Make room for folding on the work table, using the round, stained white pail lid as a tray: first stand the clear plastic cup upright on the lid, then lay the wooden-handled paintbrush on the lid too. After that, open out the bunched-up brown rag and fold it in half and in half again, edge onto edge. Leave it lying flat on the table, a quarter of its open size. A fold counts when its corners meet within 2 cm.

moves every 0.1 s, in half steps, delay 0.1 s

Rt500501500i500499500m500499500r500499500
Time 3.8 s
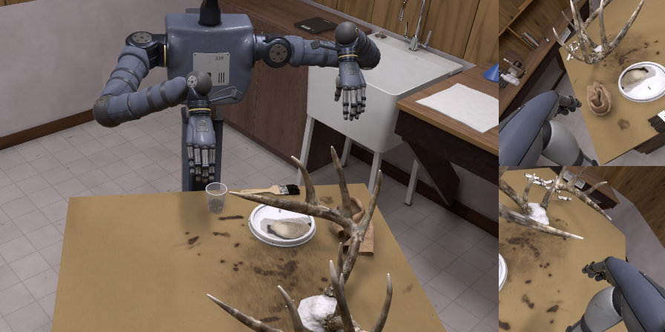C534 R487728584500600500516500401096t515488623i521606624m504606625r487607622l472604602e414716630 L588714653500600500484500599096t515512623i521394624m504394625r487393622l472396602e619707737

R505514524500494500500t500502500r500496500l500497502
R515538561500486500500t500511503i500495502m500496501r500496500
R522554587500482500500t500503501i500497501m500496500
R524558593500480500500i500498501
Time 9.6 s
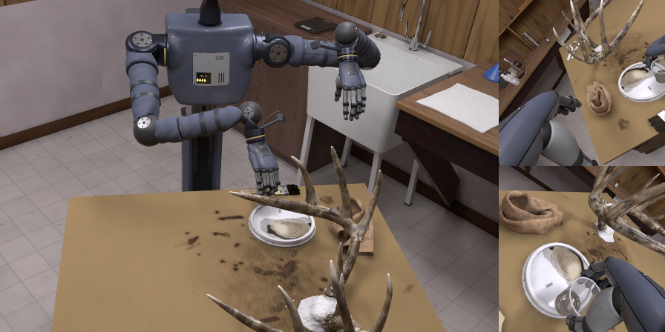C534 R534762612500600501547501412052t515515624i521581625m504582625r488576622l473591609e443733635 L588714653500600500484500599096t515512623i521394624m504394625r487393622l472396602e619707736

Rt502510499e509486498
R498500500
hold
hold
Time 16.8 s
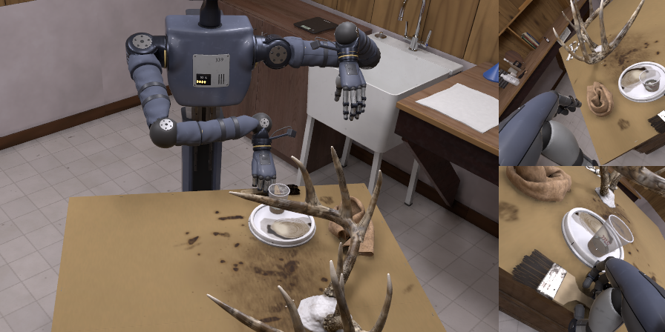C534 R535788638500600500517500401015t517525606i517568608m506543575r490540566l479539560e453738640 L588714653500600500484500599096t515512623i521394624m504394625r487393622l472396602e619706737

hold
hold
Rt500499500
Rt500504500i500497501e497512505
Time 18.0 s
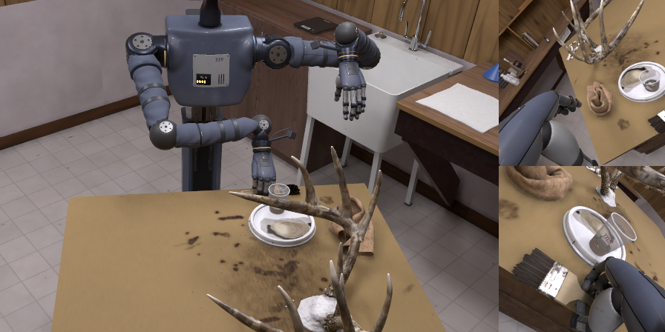C534 R535789638500600500517500401007t517531606i518562608m506543575r490540566l478539560e452740641 L588714653500600500484500599096t515512623i521394624m504394625r487393622l472396602e619706737

Rt501506497i502493497
Ri501494497m500500497r500500497l501500497
Rt500507498i501493498m500500497r500500497l501500497
Rm500500497r500500497
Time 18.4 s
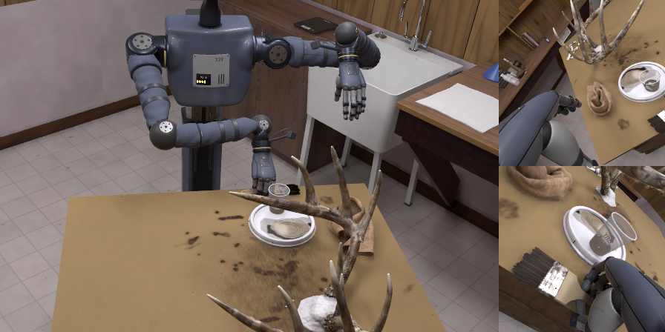C534 R535790638500600500517500401005t518532605i519561607m506543572r490540563l479539557e452740641 L588714653500600500484500599096t515512623i521394624m504394625r487393622l472396602e619706737

Rm500500497r500500497l500500498
Rm500500497r500500497l500500498
hold
R498494500i501492497m500500497r500501498l500501498
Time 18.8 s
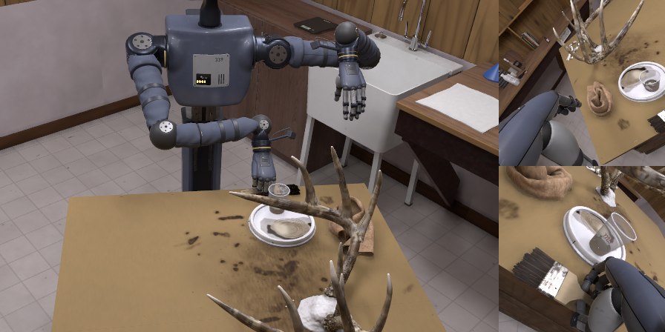C534 R535789638500600500517500401005t518532606i518561607m506543568r490540560l479539554e452740641 L588714653500600500484500599096t515512623i521394624m504394625r487393622l472396602e619706737

R498482500
R500468500
R500454500m500501498r499501499l500501499
R500434500
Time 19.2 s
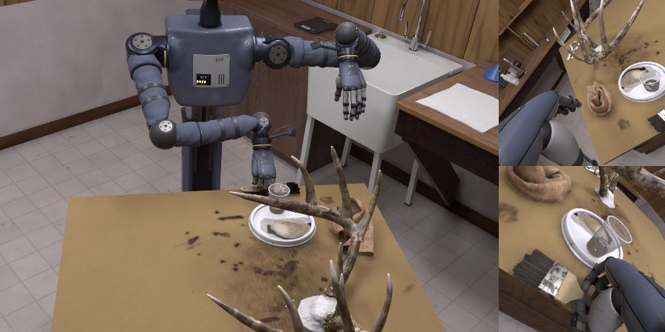C534 R534787638500600500517500401005t518532606i518560608m506543565r490540558l479540552e452739640 L588714653500600500484500599096t515512623i521394624m504394625r487393622l472396602e619706737

R500418500e508448481
R501412496m500501499r500501499l500501499e508414471
R502416490500498500500e508396471
R503430476500496500500e497408477
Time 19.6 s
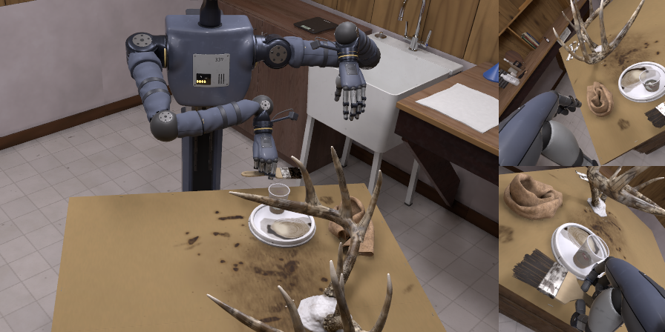C534 R535769638500600500517500401005t518532606i518560608m506544563r490541557l478541551e454727636 L588714653500600500484500599096t515512623i521394624m504394625r487393622l472396602e619706737

R503444460502490500500i502492496r500502499e487426483
R504464437502482500500e469450483
R506482417500474500500
R507492403500470500500
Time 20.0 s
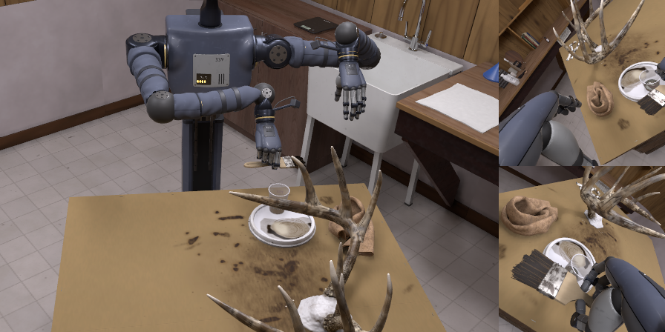C534 R535758631500600500522500403006t518532606i518560608m506545563r490543556l478542551e451711632 L588714653500600500484500599096t515512623i521394624m504394625r487393622l472396602e619706737

R509496395500470498500
R507500393498470498500e479498493
R509502395498470498500e484496497
R508506399498470498500
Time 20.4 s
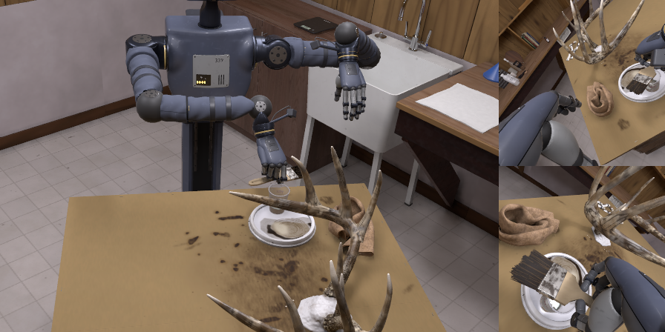C534 R537756607499600501546501411005t518532606i519560608m506545563r490543556l478542551e445710630 L588714653500600500484500599096t515512623i521394624m504394625r487393622l472396602e619706737

R508516410500472500500
R505538431500480500500
R503560458498490498500
R502582480
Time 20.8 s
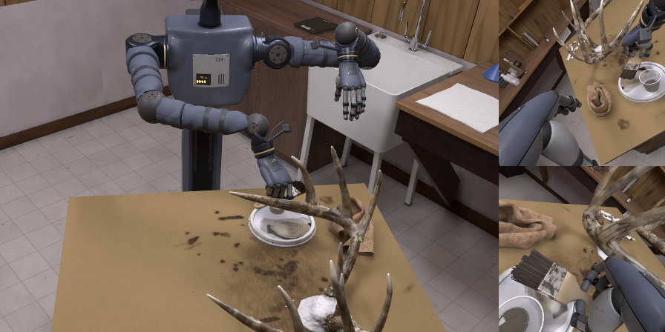C534 R539760588499600501562501422005t518532606i519560608m506545563r490543556l478542551e446712630 L588714653500600500484500599096t515512623i521394624m504394625r487393622l472396602e619706737

R501588496
R500558502
hold
hold
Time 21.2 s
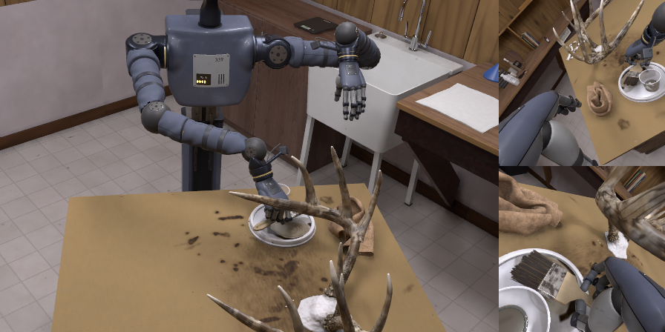C534 R539776586500600500563500422005t518532606i519560608m506545563r490543556l478542551e448721632 L588714653500600500484500599096t515512623i521394624m504394625r487393622l472396602e619706737

hold
R498524500
R498546500e507516504
R500544500
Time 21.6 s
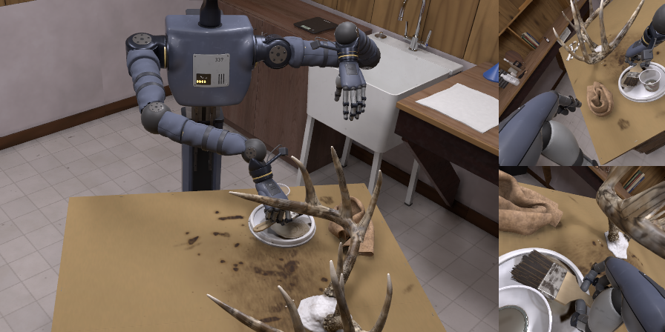C534 R539777586500600500563500422005t518532606i519560608m506545563r490543556l478542551e448722633 L588714653500600500484500599096t515512623i521394624m504394625r487393622l472396602e619706737

R500528500t501504498i501494496
R500514502t500501500i500498499
Rt500499500i500501500
Rt500498500i500502500
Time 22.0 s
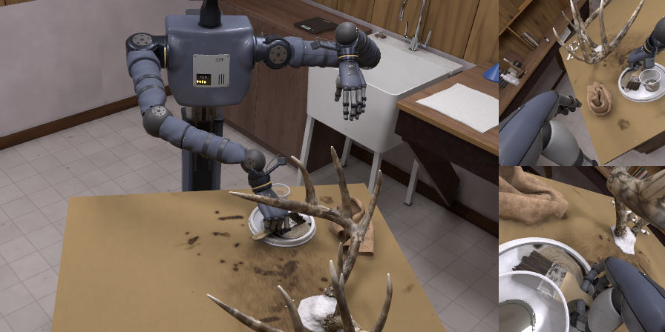C534 R539785586500600500563500422006t518532606i519561608m506545563r490543556l478542551e449724633 L588714653500600500484500599096t515512623i521394624m504394625r487393622l472396602e619706737

Rt500496501i500503500
Rt500495500i500504500
Rt499493501i499507500m500499505r500498504l500498504
Rt499496500m500499506l500499503
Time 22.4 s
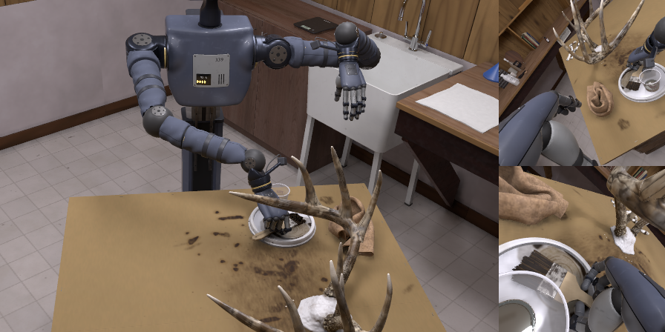C534 R539784586500600500563500422011t518528607i519564608m506545563r490543556l478542551e449724633 L588714653500600500484500599096t515512623i521394624m504394625r487393622l472396602e619706737

Rt499498499i498503499m500500506r500498507l501498506
Rm500500506r500499504l501500503
Rm500500505r500500504l500500503
Rm500499504r500500502l500500502
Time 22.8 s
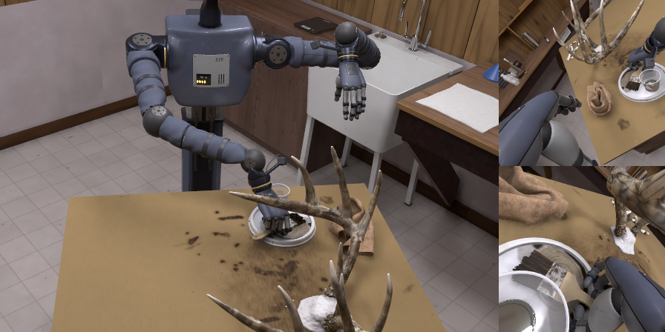C534 R539784586500600500563500422018t517524606i517569608m506544570r490541562l479540556e449724633 L588714653500600500484500599096t515512623i521394624m504394625r487393622l472396602e619706737

Rr500500502
Rm500500501r500500502
Rl500500501
Rr500499501
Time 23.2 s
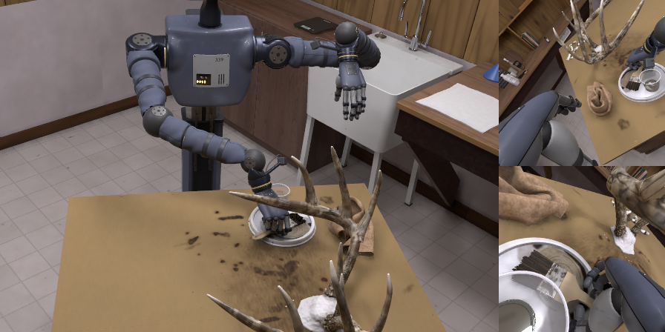C534 R539784586500600500563500422017t517524606i517569608m506543574r490541564l478540558e449724633 L588714653500600500484500599096t515512623i521394624m504394625r487393622l472396602e619706737

Li499500500m500507500r500502500
Rl501500501 Li497500500m500533494r500520501l501508504
Li495500500m501556473r501552487l503537506
Li495500500m502551457r502563458l507561486
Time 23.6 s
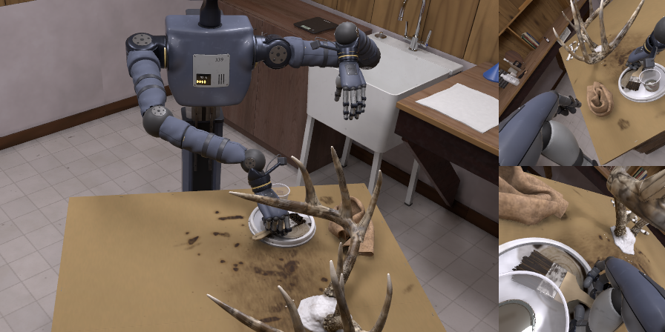C534 R539784586500600500563500422017t517524606i517569608m506544574r490540566l478540559e449724633 L588714653500600500484500599096t515512623i520394624m504405625r487398622l472397603e619706737

Lm502528460r502543447l506554461
Lm501508478r502515460l505528455
Lm501503491r501501486l501504473
Lm500501494r500500498l500500491
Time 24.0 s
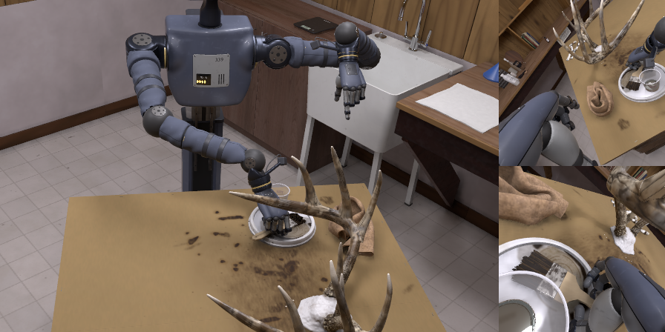C534 R539784586500600500563500422017t517524606i517569608m506544574r490540566l479540560e449724633 L588714653500600500484500599072t515512623i515395624m506455582r489460576l479461580e619706737

Lm500500496r500500498
Lr500499497l500500498
Lr500500498
Lr500500498l500500498
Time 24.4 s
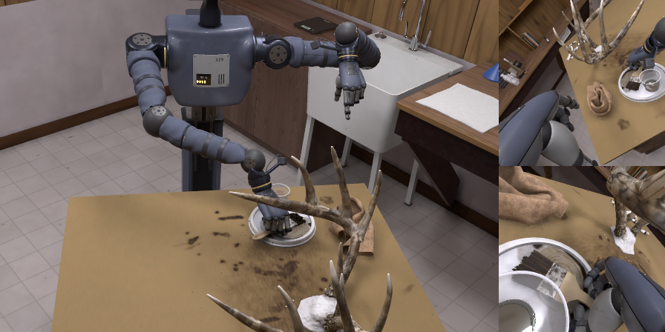C534 R539784586500600500563500422017t517524606i517569608m506544574r490540566l479540560e449724633 L588714653500600500484500599072t515512623i515395624m506456575r490460569l479462563e619706737

Ll500500498
R498476502 L504520491500502500500t500492502i500514502
R496434501 L512558474500508500500t500488502i500517502
R482410508500494500500 L519588461500510500500t500489501i500515501
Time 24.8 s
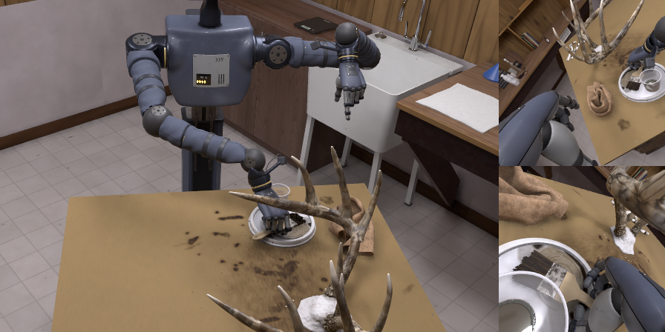C534 R539783586500600500563500422017t517524606i517569608m506544574r490540566l479540560e448724633 L588716652500600500484500599069t515511623i515398624m506456574r490460566l478461560e619707737

R460414522500484500500 L522596458500510500500t500489500i500511500
R439426534500478500500e414462479 L519592459500512500500t500491500i500511500
R425432543502476500500 L517590459498512498500t500490500i500511500
R419438550502474502500 L517582452498512498500t500490500i500511500
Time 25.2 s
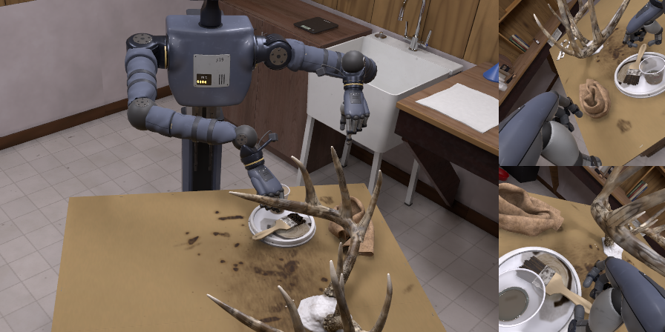C534 R531764590501600499570499429017t517524606i517569608m506544574r490540566l479540560e435715629 L593735643499600501493499600044t515496625i515417626m506456574r490460566l478461560e618720735

R424442557502470500500 L518572445498512500500t500491500i500505500
R431448563502468500500 L520560437491514502500t500491500i500505500
R438454568502466500500 L520548427483520504500t500491500
R440458575502464502500e432480512 L520534418476524507500t500499499i500507499l501500499
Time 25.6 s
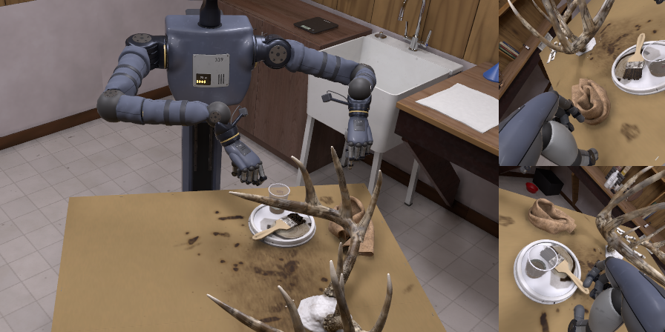C534 R515751602501600499584499445017t517524606i517569608m506544574r490540566l479540560e415710629 L596752632499600499503501600029t515485625i515426626m506456574r490460566l478461560e617726731

R441458581502464502500e435480514 L519520412474524509500t501489498i502515497m500500497r500500498l501500498
R455468566502472500500e450488514 L520512408474524507500t500497499i500503499m500500499r500499500l500500499
R479486532e476496507 L518510408474526507500t501488498i501507498m500500498r500500499l500500498
Re496498501 L516512409476526507500t499502501i498491502m500500502r500500501l500500501
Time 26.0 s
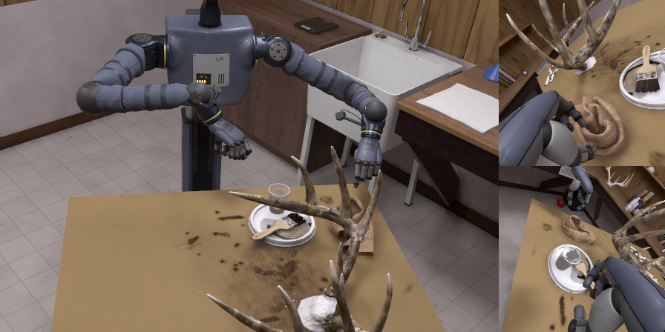C534 R503743618500600499594499467017t517524606i517569608m506544574r490540566l479540560e401707632 L600757613492598483520519596014t516476624i517437624m506456573r490460565l479461559e612738719

R502502498 L511518412478524507500
R502500500 L500524418482520506500r500500501
L488528426487520505500
L479532430489520502500
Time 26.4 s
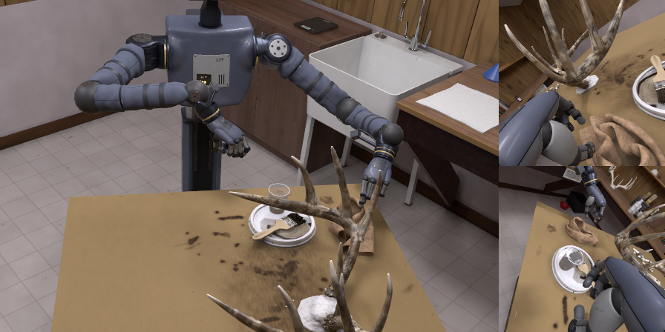C534 R503743619500600500595500468017t517524606i517569608m506544574r490540566l479540560e401706632 L602761595483594471534533588018t515477624i515430626m506456574r490460566l479461560e604745701

L476534433491518502500
L483528449493514503500
L493514476
hold
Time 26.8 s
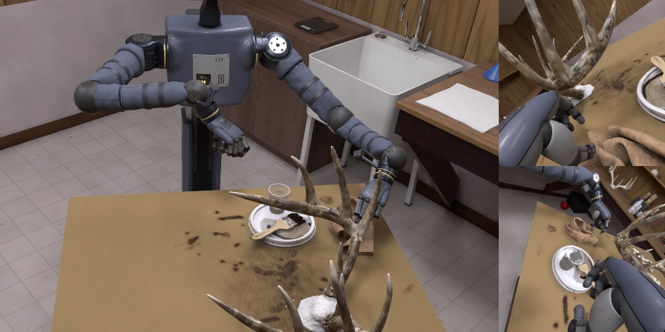C534 R503743619500600500595500468017t517524606i517569608m506544574r490540566l479540560e401706632 L597769579475591468546540579020t515478625i515429626m506456574r490460566l479461560e594744685

hold
hold
hold
hold
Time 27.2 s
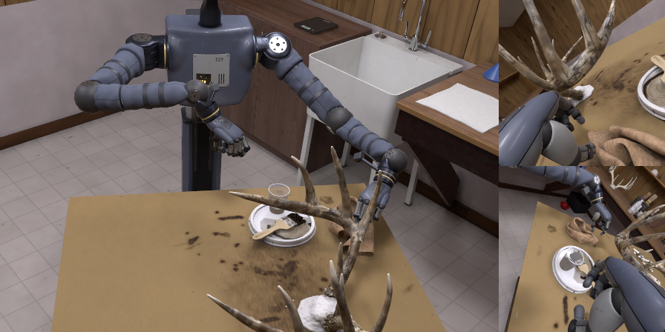C534 R503742619500600500595500468017t517524606i517569608m506544574r490540566l479540560e401706632 L597769579475591467546541579020t515478625i515429626m506456574r490460566l479461560e594744684

R498500498
L500498502
hold
R500500500
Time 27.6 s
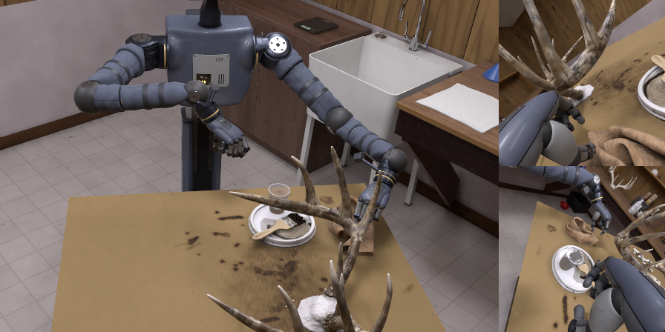C534 R503743619500600500595500468017t517524606i517569608m506544574r490540566l479540560e400706632 L597769579475591467546541579020t515478625i515429626m506456574r490460566l479461560e594744684

hold
L497502497
L485510486
L473520476
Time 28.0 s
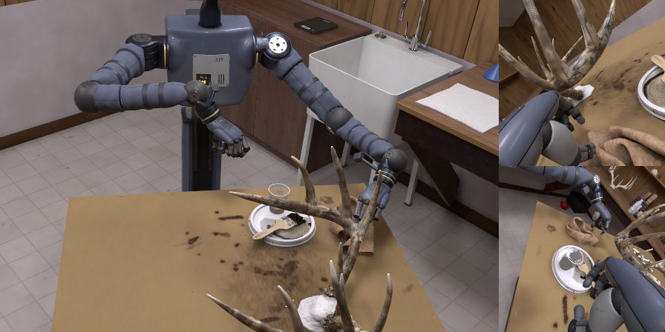C534 R503743619500600500595500468017t517524606i517569608m506544574r490540566l479540560e400706632 L597769579475591467546541579020t515478625i515429626m506456574r490460566l479461560e594744684

L467524472502500498500
L469526475505500497500
L478528479514500491500
L487532485526500485500
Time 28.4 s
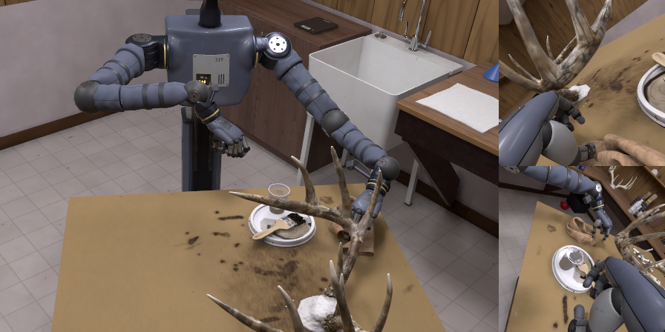C534 R503743619500600500595500468017t517524606i517569608m506544574r490540566l479540560e401706632 L590774573476592469547539579020t515478625i515429626m506456574r490460566l479461560e590744679

L492532490531500482500
L495530493529500482500
L495526493528500484500
L497522493526500485500
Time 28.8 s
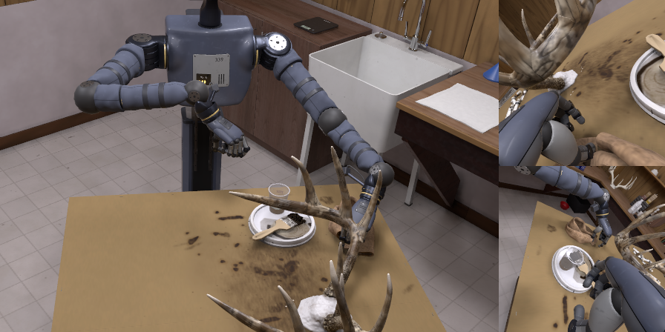C534 R503743619500600500595500468017t517524606i517569608m506544574r490540566l479540560e401706632 L589781571486598486550519584020t515478625i515429626m506456574r490460566l479461560e585737670

L498512498517500489500
hold
hold
hold
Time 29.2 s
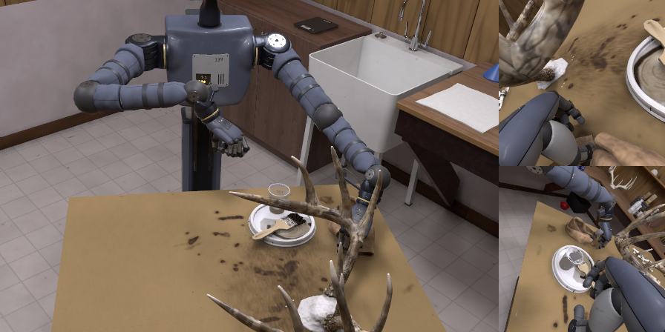C534 R502743619500600500595500468017t517524606i517569608m506544574r490540566l479540560e401706632 L588784571495600502551501586020t514477624i515429626m506456574r490460566l479461560e580730663

Lt501495500i500506500
L500504500i500507500
Lt500495500i500507500
Lt500495500i501507500
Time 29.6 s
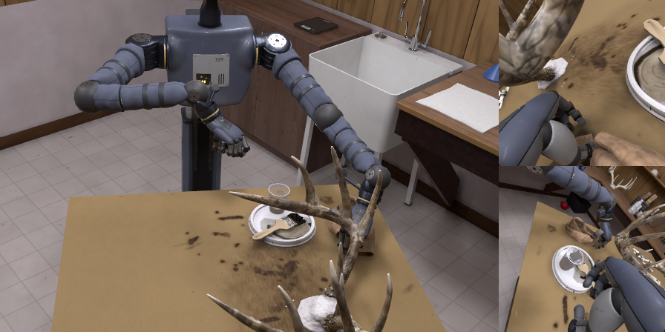C534 R503743619500600500595500468017t517524606i517569608m506544574r490540566l479540560e401706632 L589784571495600502551501586015t515475624i515433626m506456574r490460566l479461560e580730663

Lt500495500i501507500
Lt500495500i501507500
Lt500495500i501507500
Lt500494500i501507500
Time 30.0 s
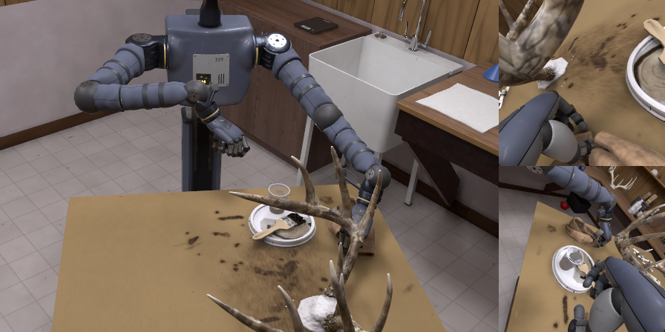C534 R503743619500600500595500468017t517524606i517569608m506544574r490540566l479540560e401706632 L589784571495600502551501586007t515471625i516441626m506456574r490460566l479461560e580730663

Lt500494500i501507499
Lt500494499i501507498
Lt500493499i500506498
Lt500493500i500504499
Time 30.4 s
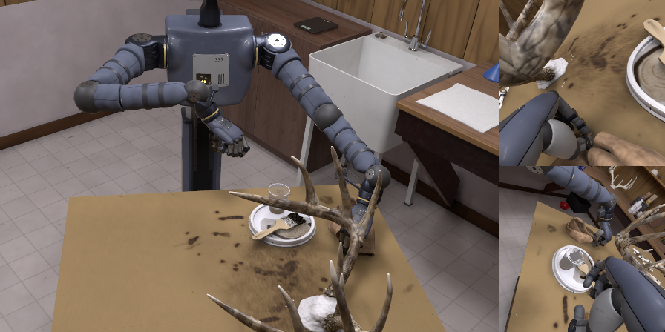C534 R503743619500600500595500468017t517524606i517569608m506544574r490540566l479540560e401706632 L589784571495600502551501586000t515466625i517448626m506456574r490460566l479461560e580730663

Lt500499499
Lt500497499i500502499
Lt501490497i501507498m500500499r500500499l500500499
Lt501483495i502512495m500500497r500500497l501500497
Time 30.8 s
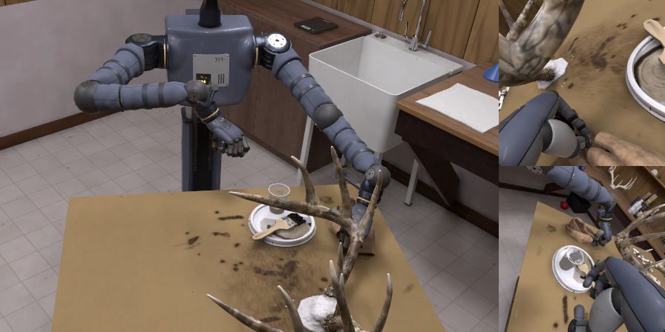C534 R503742619500600500595500468017t517524606i517569608m506544574r490540566l479540560e400706632 L589784571495600502551501586000t515464625i517450625m506456574r490460566l479461560e580730663

Lt502479493i503517493
Lm500500497r500500497
Lm500500497r500500497l501500497
Lt503481493i503516492m500500497
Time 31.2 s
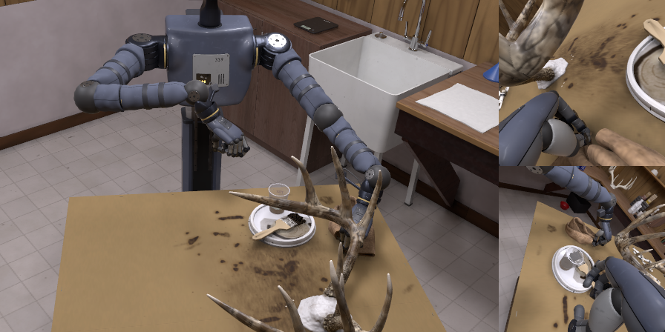C534 R503743619500600500595500468017t517524606i517569608m506544574r490540566l479540560e400706632 L589784571495600502551501586000t514460624i518452624m506456571r490460563l479461557e580730663

Lm500500497r500500497
Lm500500497r500500497l500500498
L502502500498500502500m500500497l500500498
L503490505488500508500m500500497r500499497l500499498
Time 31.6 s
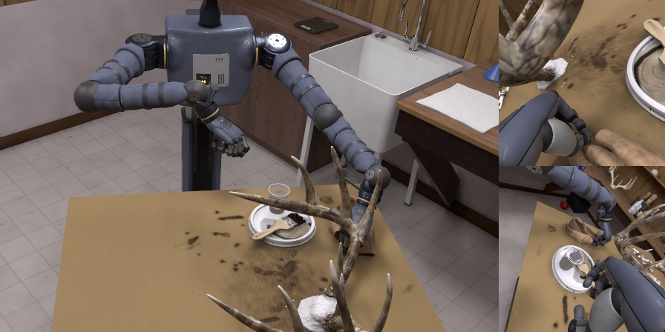C534 R503743619500600500595500468017t517524606i517569608m506544574r490540566l479540560e400706632 L588784571495600502551501586000t513460624i517452624m506456568r490460560l479461554e580730663

L508476512477500513500m500500497
L509468516472500516500l500499499
L509466516472500516500m500499498r499499499l500499499
L504478511483500511500
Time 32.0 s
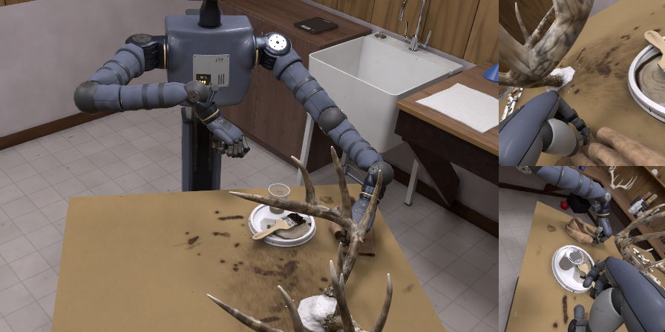C534 R503743618500600500595500468017t517524606i517569608m506544574r490540566l479540560e400706632 L589781572489599491550514585000t512460624i517452625m506456564r491459557l479460552e587738672

Lr499499499l500499499
Li503515493r500498499
L500500498
Ll500499500
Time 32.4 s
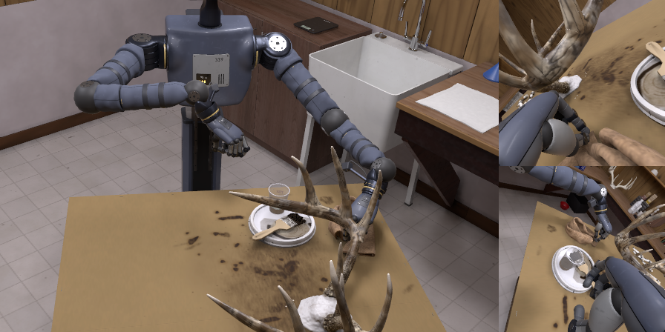C534 R503743619500600500595500468017t517524606i517569608m506544574r490540566l479540560e401706632 L590777573483597481549525583000t512460624i517452625m506455563r490458556l478459551e589741676

Lt504490497i502508497m500499498r500499498l500499499
L500500500500498500500t503496498i501502499
L507500487500492498500t502502500i500496501m500500501r500501501l501501501
L513500476501486496500t501513500i498484502m500503507r500502506l501502505
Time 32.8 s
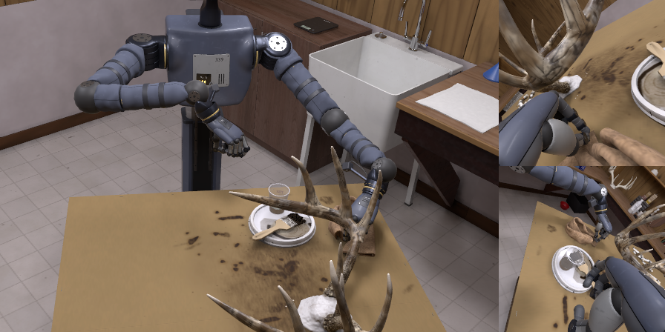C534 R503743619500600500595500468017t517524606i517569608m506544574r490540566l479540560e400706632 L590777573482597481549525583000t513460624i518451625m506455562r490457555l478458550e589741676

L509498479501488496500t501520501i498478501m500502511r500503509l501502508
Lt501517500i498480500m500500507r500501506l500501505
L500500500i499489499m500500504
Lm500500502r500500502l500500502
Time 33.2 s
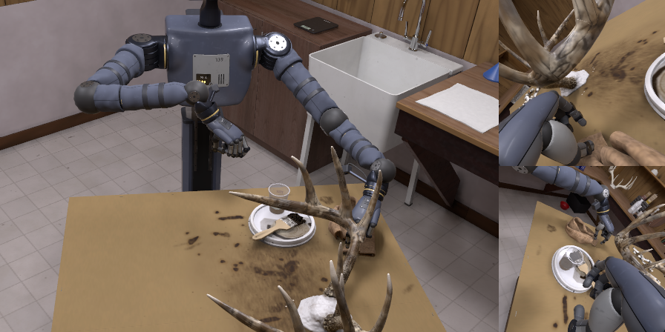C534 R503743618500600500595500468017t517524606i517569608m506544574r490540566l479540560e400706632 L592777570486597480543524587018t514476625i516430626m506457571r490459563l479460557e587739674

Lm500500503r500501503
L500502500500500498500i500501499r500500502
L498512498510500494500t500499501r500500502
L497522495520498492500l500501501
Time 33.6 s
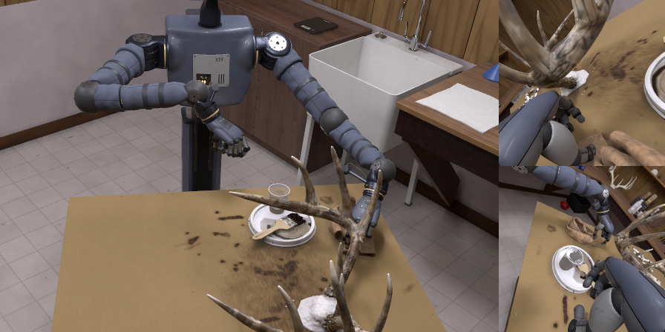C534 R503743619500600500595500468017t517524606i517569608m506544574r490540566l479540560e401706632 L592777570487597480543524587023t515480624i515427626m506456574r490460565l478460559e588740674

L495524495523498489500t500499500
L497522495523498489500
L499520496521498490500
L499518496516500491500
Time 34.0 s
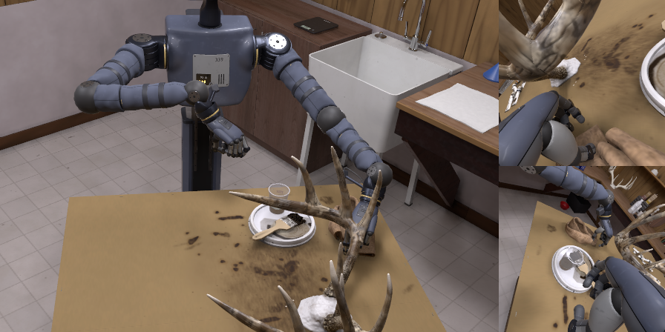C534 R503743619500600500595500468017t517524606i517569608m506544574r490540566l479540560e401706632 L592783569494600496543506590021t515478624i516428625m506456574r490460566l478461560e583733666

L498512500510500494500
hold
hold
Lt501501501
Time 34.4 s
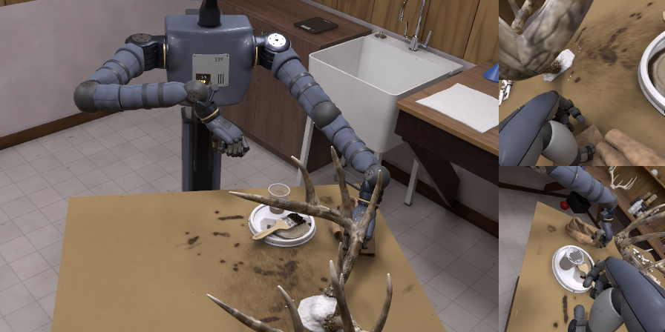C534 R502743619500600500595500468017t517524606i517569608m506544574r490540566l479540560e401706632 L591784569498600504543497590021t514478624i516428625m506456574r490460566l478461560e579728661

L502506500500500500500t501501501
L500506500503500497500t501502501
L500508500505500495500
L502508500503500497500
